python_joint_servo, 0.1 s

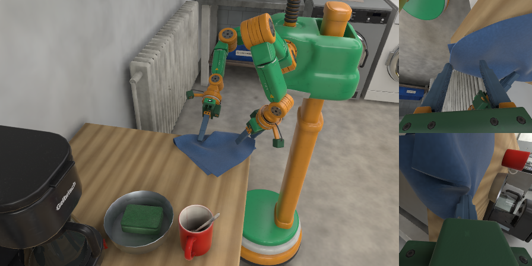R joints 79 -18 -120 71 4 -7 -9, 299 280 867, 8 87 -49, -8 49 87, 0. L joints 150 39 97 141 65 52 -25, 147 271 885, 35 -39 -85, 76 65 2, 50. Torso joints 770. Camera 145 1094 1516, 15 -78 -60, -98 -20 1
right.servo_j([1.372, -0.313, -2.100, 1.239, 0.063, -0.120, -0.159])
right.gripper.move(0.000)
left.servo_j([2.626, 0.674, 1.689, 2.459, 1.140, 0.909, -0.444])
left.gripper.move(0.050)
torso.move(0.770)

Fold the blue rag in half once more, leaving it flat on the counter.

right.servo_j([1.374, -0.324, -2.111, 1.226, 0.070, -0.116, -0.155])
left.servo_j([2.625, 0.673, 1.690, 2.456, 1.138, 0.911, -0.440])
